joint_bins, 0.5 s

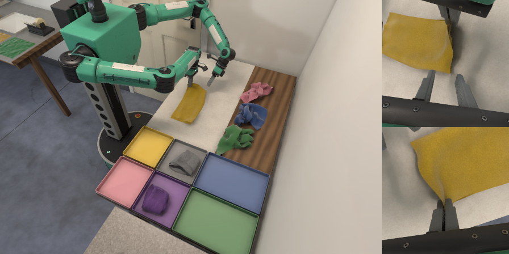R joints 82 -19 -103 75 -94 92 -86, 428 211 44, 0 -24 -97, 2 -97 24, 2. L joints 87 53 -108 92 125 -70 -146, 542 253 66, -31 -48 -82, -21 87 -44, 36. Torso joints 605. Base. Camera 896 -781 1013, -26 56 -79, 91 42 0

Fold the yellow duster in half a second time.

128 128 128 128 128 128 128 4 122 128 128 129 130 131 132 80 128 128 128 128
